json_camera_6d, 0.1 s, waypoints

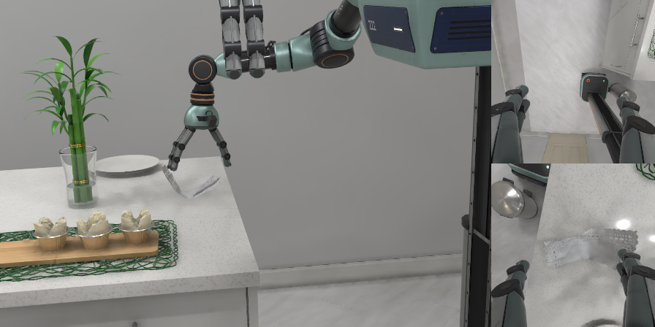R -114 -2 1703, -5 98 20, -89 5 -45, 126, tips 0 -76 145, 12 74 147, -12 74 147. L -9 -116 735, 4 97 25, -12 -24 96, 126, tips 0 75 145, 12 -74 147, -12 -74 147. Camera 1415, -4 -97 -25
{"right": {"position": [-0.114, -0.002, 1.703], "rotation": [0.448, 0.199, -0.871, -0.893, 0.049, -0.448], "gripper": 0.126, "thumb": [0.000, -0.076, 0.145], "index": [0.012, 0.074, 0.147], "middle": [-0.012, 0.074, 0.147]}, "left": {"position": [-0.009, -0.116, 0.735], "rotation": [-0.992, 0.068, -0.103, -0.117, -0.244, 0.963], "gripper": 0.126, "thumb": [0.000, 0.075, 0.145], "index": [0.012, -0.074, 0.147], "middle": [-0.012, -0.074, 0.147]}}

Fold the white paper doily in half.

{"right": {"position": [-0.114, 0.019, 1.708], "rotation": [0.449, 0.206, -0.870, -0.894, 0.112, -0.435], "gripper": 0.126, "thumb": [0.000, -0.075, 0.146], "index": [0.012, 0.074, 0.147], "middle": [-0.012, 0.074, 0.147]}, "left": {"position": [-0.010, -0.116, 0.734], "rotation": [-0.992, 0.067, -0.103, -0.117, -0.245, 0.962], "gripper": 0.126, "thumb": [0.000, 0.075, 0.145], "index": [0.012, -0.074, 0.147], "middle": [-0.012, -0.074, 0.147]}}
